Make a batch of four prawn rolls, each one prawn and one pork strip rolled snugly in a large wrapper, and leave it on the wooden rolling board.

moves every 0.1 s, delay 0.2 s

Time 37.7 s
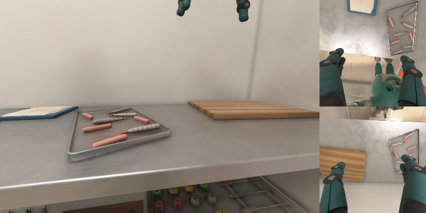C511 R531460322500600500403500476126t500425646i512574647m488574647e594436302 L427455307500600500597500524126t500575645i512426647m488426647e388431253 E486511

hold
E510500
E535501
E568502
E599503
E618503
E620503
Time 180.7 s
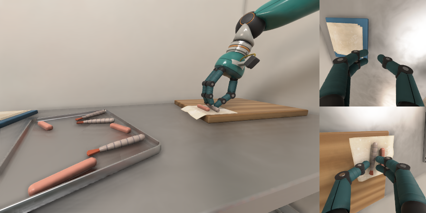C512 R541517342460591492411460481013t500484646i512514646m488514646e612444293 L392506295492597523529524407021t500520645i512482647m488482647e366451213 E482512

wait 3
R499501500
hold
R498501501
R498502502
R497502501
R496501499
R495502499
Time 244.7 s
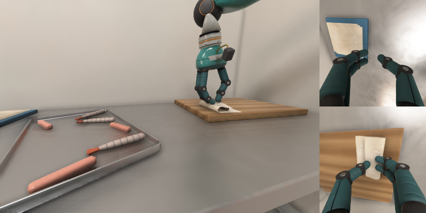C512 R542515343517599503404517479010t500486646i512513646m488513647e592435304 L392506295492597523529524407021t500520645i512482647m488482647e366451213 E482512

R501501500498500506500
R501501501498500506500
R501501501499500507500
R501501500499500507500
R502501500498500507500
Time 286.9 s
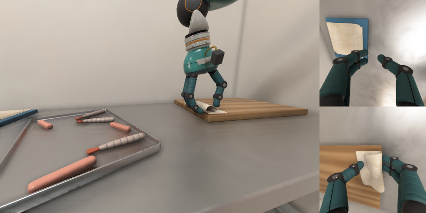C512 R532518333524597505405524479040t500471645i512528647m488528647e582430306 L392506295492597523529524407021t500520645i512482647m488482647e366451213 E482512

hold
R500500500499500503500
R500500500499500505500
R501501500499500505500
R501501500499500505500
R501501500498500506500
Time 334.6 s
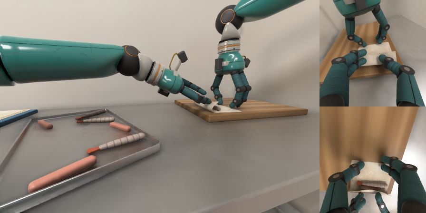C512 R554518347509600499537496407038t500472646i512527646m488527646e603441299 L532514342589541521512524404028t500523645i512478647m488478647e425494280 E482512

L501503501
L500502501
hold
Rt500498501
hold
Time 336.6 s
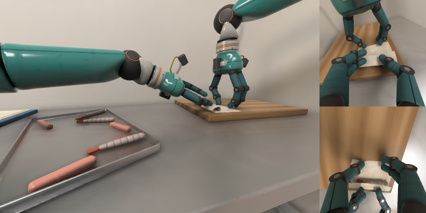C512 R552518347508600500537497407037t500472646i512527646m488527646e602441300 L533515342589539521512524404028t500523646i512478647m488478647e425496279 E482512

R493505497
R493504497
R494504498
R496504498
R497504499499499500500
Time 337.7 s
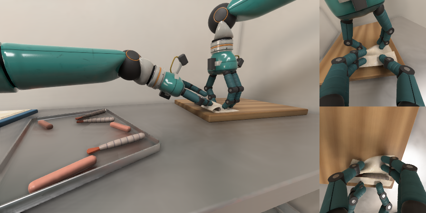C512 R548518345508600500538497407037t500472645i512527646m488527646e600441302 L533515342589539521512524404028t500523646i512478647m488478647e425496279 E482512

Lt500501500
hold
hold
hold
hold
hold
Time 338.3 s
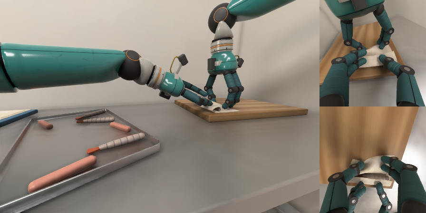C512 R548518345508600500538497407037t500472645i512527646m488527646e600441302 L533515342589539521512524404028t500523645i512478647m488478647e425496279 E482512

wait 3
R502504500
R504504501 Lt500502501
R507504501
R511504502
R512504502499501499500
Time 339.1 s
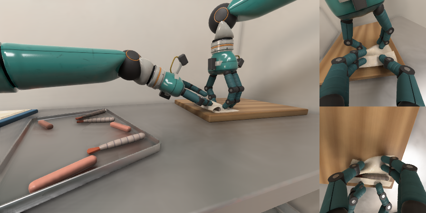C512 R548518346508600500538497408038t500472645i512527646m488527646e601441301 L533515342589539521512524404028t500523646i512478647m488478647e425496279 E482512

R512503502t500498501
R510504502
R508504501t500499501
hold
R504504500500501498500t500500501 Lt500501500
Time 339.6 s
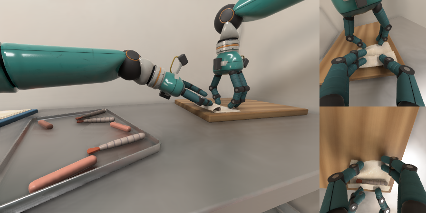C512 R553518347508600500538497408039t500471646i512527646m488527646e604442299 L533515342589539521512524404028t500523646i512478647m488478647e425496279 E482512

R503504500501501498500
R502504500501501499500
R502504500500500499500
Lt500502500
Rt500500499
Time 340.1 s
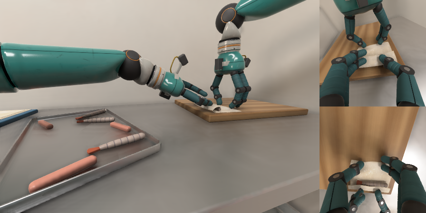C512 R554518347509600503537499407038t500471646i512527646m488527646e604442299 L533515342589539521512524404028t500523645i512478647m488478647e426496279 E482512

hold
hold
R501503500t500501500
R499503500m500501501
R498503500
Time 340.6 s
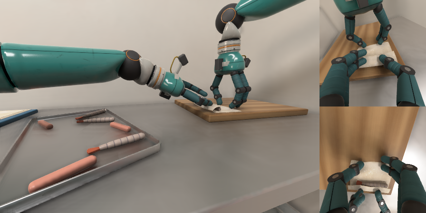C512 R554518347509600502537498407039t500471645i512527646m488527646e604442299 L533515342589539521512524404028t500523645i512478647m488478647e425496279 E482512

R496503499
R495503498
R495503498 Lt500501501
R496503499
R497503499m500501501
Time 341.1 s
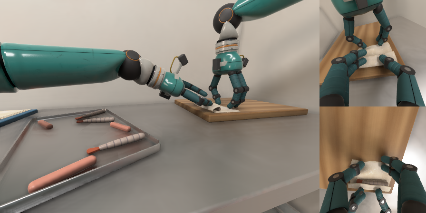C512 R552518346510600502537498407037t500472645i512527646m488527646e603441300 L533515342589539521512524404028t500523645i512478647m488478647e425496279 E482512

R498503499e498497501
hold
Rm500501501
hold
hold
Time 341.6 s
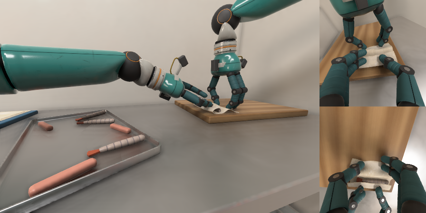C512 R551519346510600502537498407037t500472645i512527646m488527647e602441300 L533516342589539521512524404028t500523646i512478647m488478647e426496279 E482512

hold
hold
hold
hold
hold
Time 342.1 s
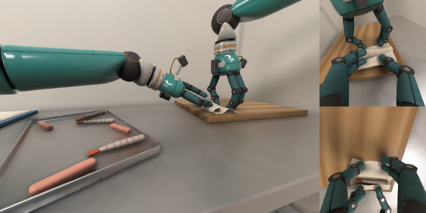C512 R551519346510600502538498407037t500472646i512527646m488527647e602441300 L533516342589539521512524404028t500523646i512478647m488478647e426496279 E482512

hold
hold
Rt500499500
Lt500501500
Rm500502501
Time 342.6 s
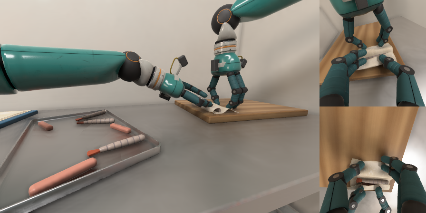C512 R551519346510600502538498407037t500472645i512527646m488527647e602441300 L533516342589539521512524404028t500523646i512478647m488478647e426496279 E482512

hold
hold
Lt500502500
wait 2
L501502500
L501503500
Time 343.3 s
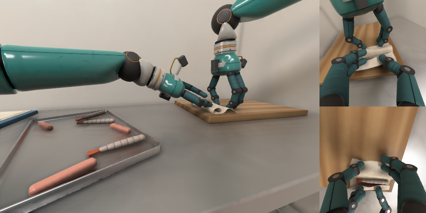C512 R551519346510600501537498407038t500472645i512527646m488527647e602441300 L533516342589539521512524404028t500523645i512478647m488478647e426496279 E482512

hold
L502504501t500502501
hold
hold
Lt500503502
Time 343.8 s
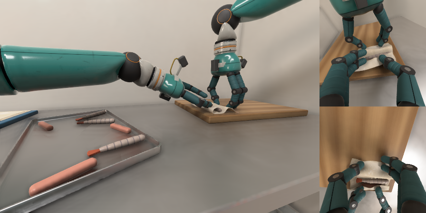C512 R551519346510600502537498407038t500471645i512527646m488527647e602441300 L533516342590539521512524404027t500523645i512478647m488478647e426496279 E482512

Rt500501500
Rm500503501 Lt500504502
hold
Lm500501500
Lt500505501
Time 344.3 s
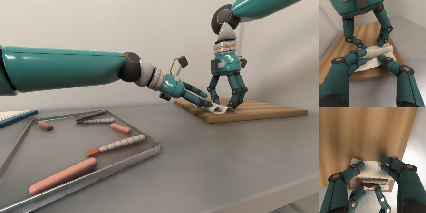C512 R551519346510600502537498407038t500472645i512527646m488527647e602441301 L533516342590539521512524404026t500522645i512478647m488478647e426497279 E482512

hold
hold
hold
Lt500505502
hold
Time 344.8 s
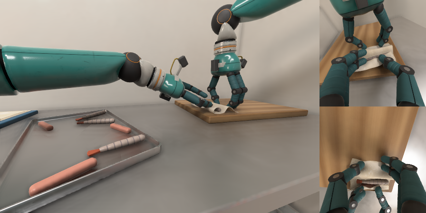C512 R551519346510600502537498407037t500472645i512527646m488527647e602441300 L533516342590539521513524404027t500522645i512478647m488478647e426497279 E482512

hold
Lt500505501
hold
hold
hold
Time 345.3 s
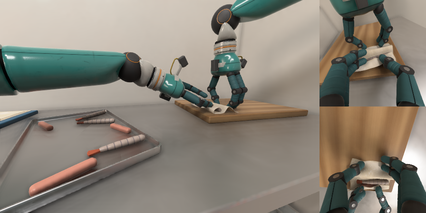C512 R551519346510600502537498407037t500472645i512527646m488527647e602441301 L533516342590539521513524404028t500523646i512478647m488478647e426497279 E482512

hold
Lm500499500
hold
hold
Lt500504501
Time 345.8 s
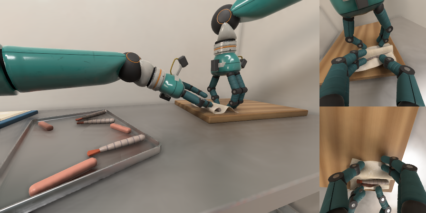C512 R551519346510600502537498407037t500472645i512527646m488527647e602441300 L533516342590539521513524404028t500523646i512478647m488478647e426496279 E482512

hold
hold
hold
hold
hold
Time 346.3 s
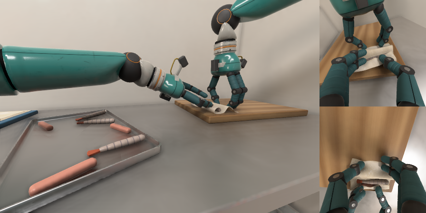C512 R551519346510600502537498407037t500472645i512527646m488527647e602441300 L533516342590539521513524404028t500523645i512478647m488478647e426497279 E482512

hold
hold
hold
hold
hold
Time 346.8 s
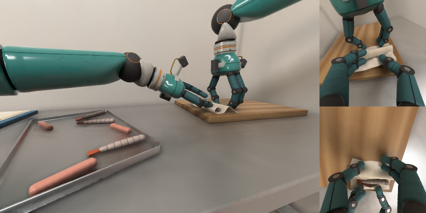C512 R551519346510600502537498407037t500472645i512527646m488527647e602441300 L533516342590539521513524404028t500523645i512478647m488478647e426497279 E482512

hold
hold
hold
hold
Lt500505501
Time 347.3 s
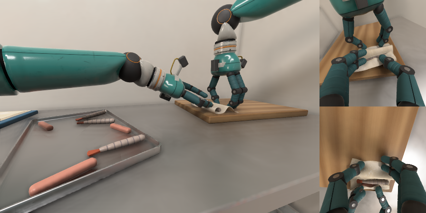C512 R551519346510600502537498407037t500472645i512527646m488527647e602441300 L533516342590539521513524404028t500523645i512478647m488477647e426497279 E482512

hold
hold
hold
hold
hold
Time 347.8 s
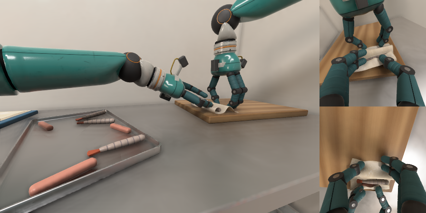C512 R551519346510600502537498407037t500472645i512527646m488527647e602441300 L533516342590539521513524404028t500523645i512478647m488478647e426496279 E482512

hold
hold
hold
Lt500504501
hold
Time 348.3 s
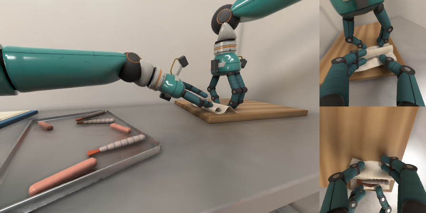C512 R551519346510600502537498407037t500472645i512527646m488527647e602441300 L533516342590539521513524404028t500523645i512478647m488478647e426497279 E482512

hold
hold
Lm500501500
Rm500502501
Lt500504502
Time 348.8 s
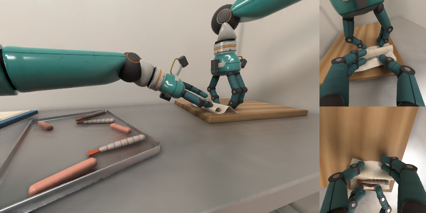C512 R551519346510600502537498407037t500472645i512527646m488527647e602441300 L533516342590539521513524404028t500523645i512478647m488477647e426497279 E482512

hold
L500503500
L500501500500500502500t500504501
L500498500500500503500
Rt500499500 L499495500500499504500t500503501
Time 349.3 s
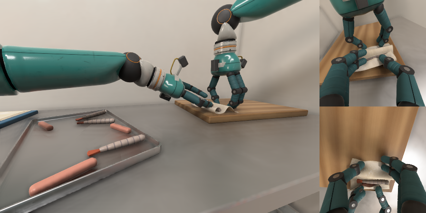C512 R551519346510600502537498407037t500472645i512527646m488527647e602441300 L533516342590539521513524404028t500523646i512478647m488478647e426496279 E482512

L497493499499499505500t500501500
L496492499499499506500t500499500
L496494499499499506500t500497499
L495494499499500505500
L494495499499500505500
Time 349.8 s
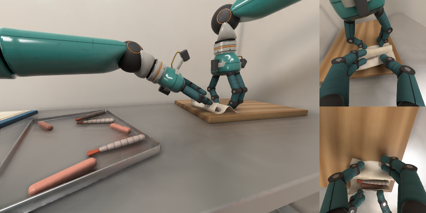C512 R551519346510600501537498407038t500472645i512527646m488527647e602441300 L532514341586546522512523404030t500526647i512478647m488478647e425489281 E482512

L494496499499500505500
Rm500501501 L493497499499500505500
L492499499499500504500
L494499499499500503500e496491500
L496500499
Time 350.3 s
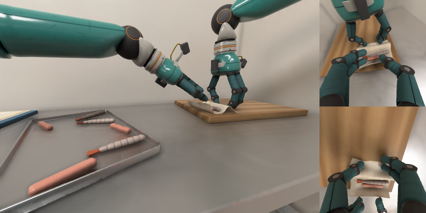C512 R551519346510600501537498407038t500472645i512527646m488527647e602441300 L528511341580556521510523403028t500524646i512478647m488478647e422482282 E482512

L498500499
hold
hold
Rt500501500
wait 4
L498501500
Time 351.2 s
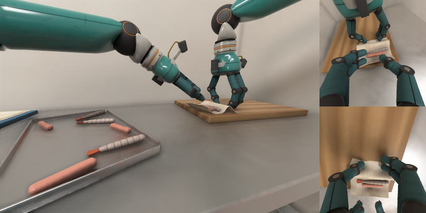C512 R551519346510600501537498407037t500472645i512527646m488527647e602441300 L526511340579557521510522403028t500524646i512478647m488478647e421480282 E482512

L495502500500500498500
L494503499500500497500
Rt500499500 L494505498501500496500
L494506499501500495500
L493507500501500494500
L495507499501500495500
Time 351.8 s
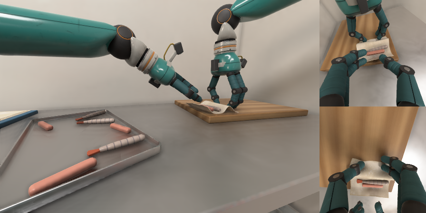C512 R551519346510600501537498407038t500472645i512527646m488527647e602441300 L524513339582553522511523403028t500524646i512478647m488478647e417485279 E482512

L497507499501500495500
L499507499501500495500
L499508499501500496500
L501508500501500496500
L503508501500500496500
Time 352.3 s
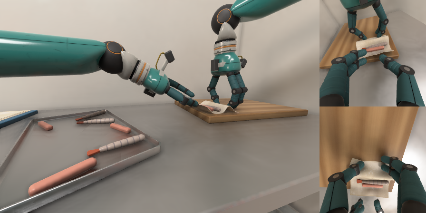C512 R551519346510600501537498407038t500472645i512527646m488527647e602441300 L522516339586545522513523404028t500524646i512478647m488478647e415492277 E482512

L505506501500499497500
L506504501501499498500
L507503501501499498500
L507502502
L507501502500500499500
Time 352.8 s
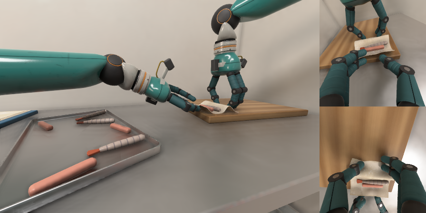C512 R551519346510600501537498407038t500472645i512527646m488527647e602441300 L524519339589539524515524404028t500524646i512478647m488478647e416498275 E482512

L507499502
L507498502
R500503500 L506496502
R499503500 L505495501
R498504500 L506495501e503493504
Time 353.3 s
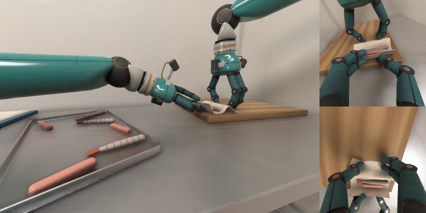C512 R551519346510600501537498407038t500472645i512527646m488527647e602441300 L528518340589538524516524404028t500523646i512478647m488478647e420498277 E482512

R496503499501499500500 L507496502
R494503498 L506497503
R494503498500499500500 L505499502
R494503498500499500500 L504500501
R494503498 L503500501
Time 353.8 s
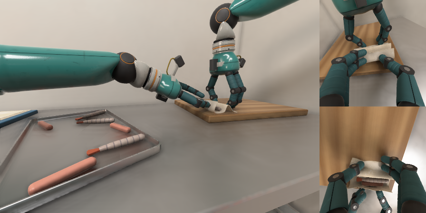C512 R549519346510599502539498408038t500472645i512527646m488527647e600441301 L531516341589538524516524404028t500523646i512478647m488478647e422496278 E482512

R494503498
R494504498500499500500
R495504498
R496504498
R496504499
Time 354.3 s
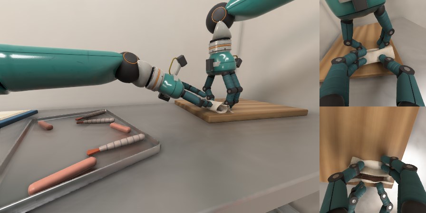C512 R546519345510599502540498409038t500472645i512527646m488527647e599441302 L532516341589538524516524404028t500523646i512478647m488478647e423496278 E482512

R497504499501499500500
hold
hold
hold
hold
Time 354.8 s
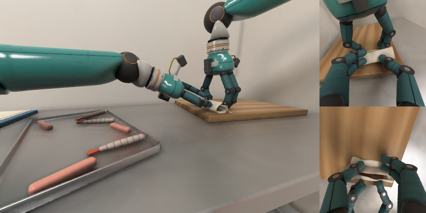C512 R545519344510599502541498409038t500472645i512527646m488527646e598441303 L532516341589538524516524404028t500523646i512478647m488478647e423496278 E482512

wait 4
R500503500 L500499500
R501503500
L500498501501500500500
R502503500 L501498501
L502498501
R503503501 L502499501
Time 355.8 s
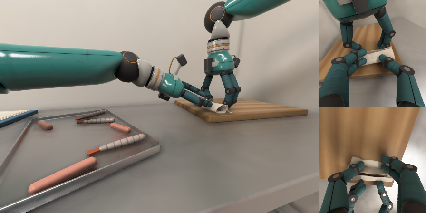C512 R545519344510599502541498409038t500472645i512527646m488527647e599441302 L532515341589537525516525404028t500523646i512478647m488478647e423495279 E482512

L502499501
R502503500 L503500501
L503501501
L503502501
L503502501
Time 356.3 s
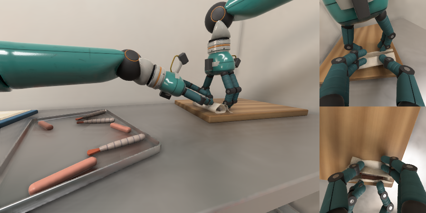C512 R545519344510599502541498409038t500472645i512527646m488527647e599441302 L534515341589537525516525404028t500523646i512478647m488478647e424495279 E482512

Rm500502501 L502503501
hold
Rm500503501 L500501500
hold
L500501500
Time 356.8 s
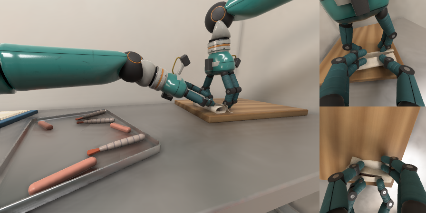C512 R545519344510599502541498409038t500472645i512527646m488526647e599441302 L534515342589537525516525404028t500523646i512478647m488478647e425496279 E482512

hold
hold
hold
hold
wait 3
L501501500
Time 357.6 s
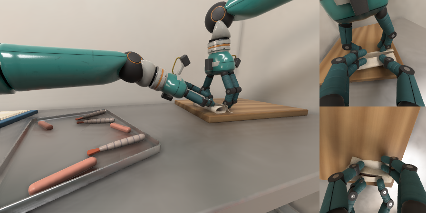C512 R545519344510599502541498409038t500472645i512527646m488527647e599441302 L534516341589537525516525404028t500523646i512478647m488478647e425496279 E482512

L502501500
L503501500499500500500
L503501501
Rm500504501 L504501501499500500500
Rm500504502 L505501502499500500500
L505501502498500500500
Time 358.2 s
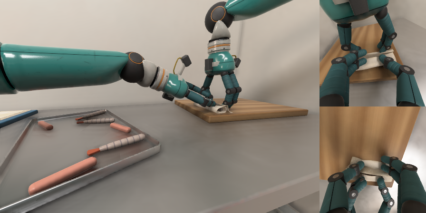C512 R545519344510599502541498409038t500472645i512527646m488527647e599441302 L535516341589538524516524404027t500523646i512478647m488478647e426496279 E482512

L504500502t500501500
L503501501499500500500
L503501501t500501500
hold
Rm500504501 L501501501500500500500t500502500
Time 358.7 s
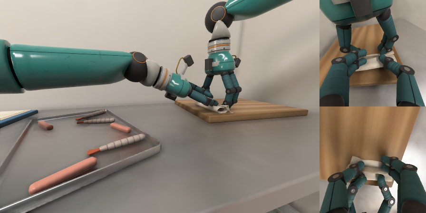C512 R545519345510599502541498409038t500472645i512527646m488527647e599441302 L537516342590538523516521404027t500522645i512478647m488478647e428496280 E482512

hold
L501501500
hold
Lt500502501
hold
